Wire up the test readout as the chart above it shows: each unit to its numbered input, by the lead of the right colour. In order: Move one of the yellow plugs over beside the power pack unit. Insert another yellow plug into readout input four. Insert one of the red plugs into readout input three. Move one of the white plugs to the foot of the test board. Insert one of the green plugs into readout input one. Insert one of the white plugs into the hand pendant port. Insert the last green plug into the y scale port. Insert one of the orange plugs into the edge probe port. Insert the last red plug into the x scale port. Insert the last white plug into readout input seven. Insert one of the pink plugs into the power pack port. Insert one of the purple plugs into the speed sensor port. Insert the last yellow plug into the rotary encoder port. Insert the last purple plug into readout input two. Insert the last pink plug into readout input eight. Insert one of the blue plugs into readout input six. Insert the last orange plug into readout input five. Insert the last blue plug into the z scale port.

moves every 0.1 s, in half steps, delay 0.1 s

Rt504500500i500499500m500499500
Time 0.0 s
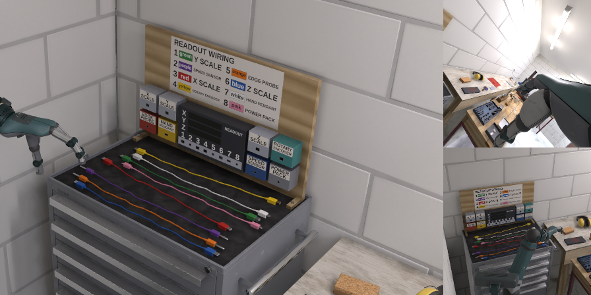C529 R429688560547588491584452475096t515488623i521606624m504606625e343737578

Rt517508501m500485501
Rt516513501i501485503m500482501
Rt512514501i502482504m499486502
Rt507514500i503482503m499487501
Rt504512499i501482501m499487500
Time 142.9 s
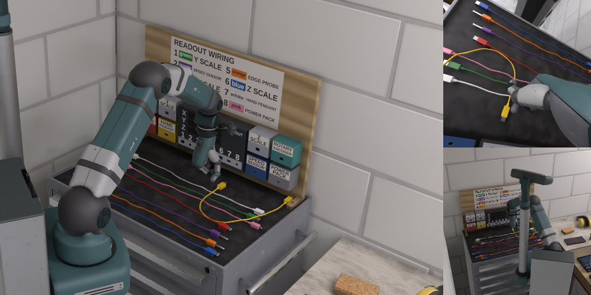C529 R517767691552580530431560460000t553574594i520535607m505540564e471665622

Rt502501499
Rt504501498
Rt506502496
Rt507502494
Rt506503493
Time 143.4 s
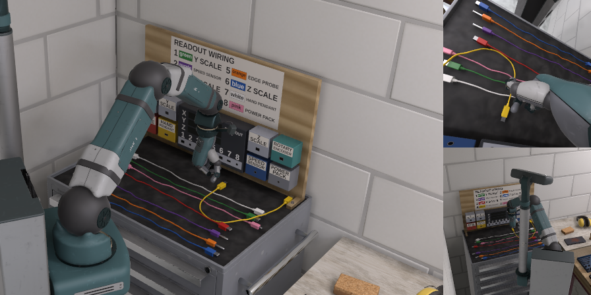C529 R517767691552580530431560460000t561576588i520535607m505540564e471665622

Rt504502495
hold
hold
hold
Rt491507495
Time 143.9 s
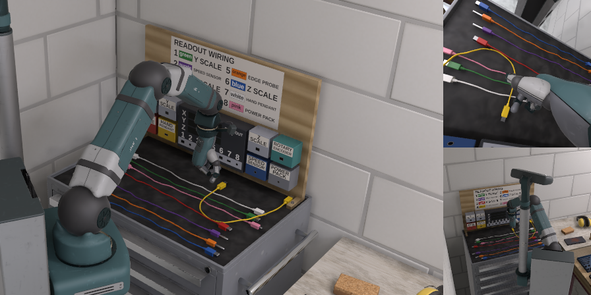C529 R517767691552580530431560460000t563578584i520535607m505540564e471665622

Rt488508494
Rt488507494
Rt494503496
hold
hold
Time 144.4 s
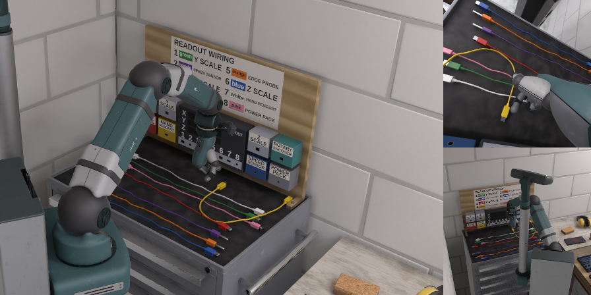C529 R517767691552580530431560460000t551586577i520535607m505540564e471665622

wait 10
Rt519489509i500502504
Rt525482510
Rt525481509i500503504
Rt522476507i500502503
Rt519473505
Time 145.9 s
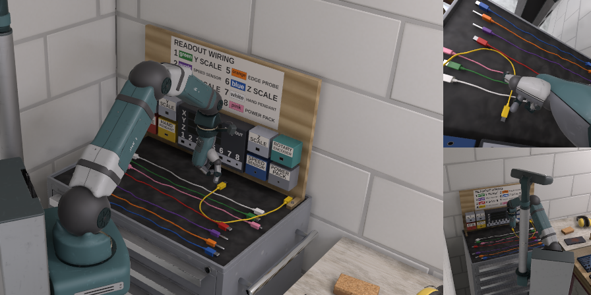C529 R517767691552580530431560460000t580566588i520539612m505540564e471665622

Rt514475503
Rt509478501
Rt506481499
Rt505483498
Rt503486498
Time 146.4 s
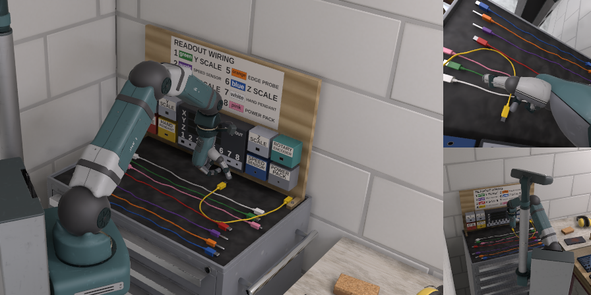C529 R517767691552580530431560460000t596531591i520539613m505540564e471665622

Rt501489499
Rt498492502
Rt493493507
Rt491494509
Rt490495510
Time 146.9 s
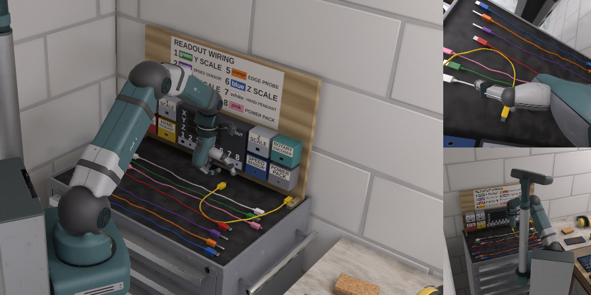C529 R517767691552580530431560460008t591517596i520539613m505540564e471665622

Rt489496509
Rt488497509
Rt488497508
Rt486497508
Rt483497509
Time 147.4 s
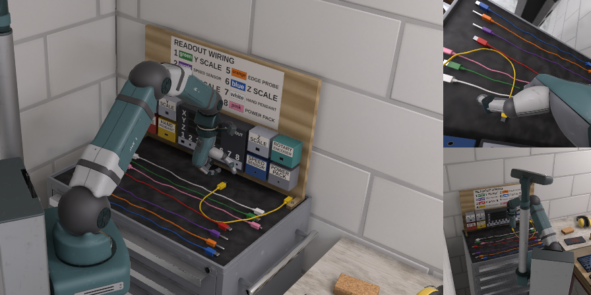C529 R517767691552580530431560460013t573511610i520539613m505540564e471665622

Rt481498509
Rt482498507
hold
Rt494500502
hold
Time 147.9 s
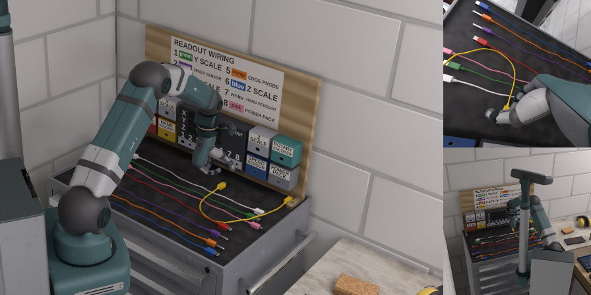C529 R517767691552580530431560460016t549509621i520539613m505540564e471665622

hold
hold
hold
hold
hold
hold
hold
hold
Ri500499498
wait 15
Rt476494504i499495494m501500509
Ri499494493
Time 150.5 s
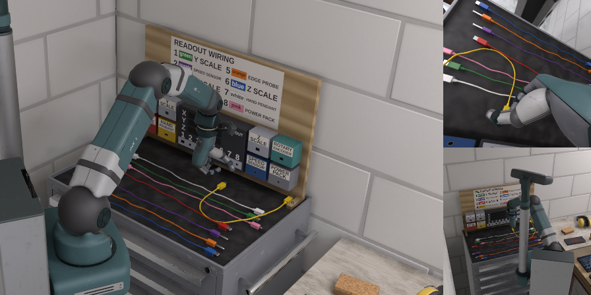C529 R517767691552580530431560460017t537506624i520535608m506540568e471665622

Ri499494493m500501509
Ri499497494m500502510
Ri500498495
Ri500499495m500500507
Ri500499495m500499506
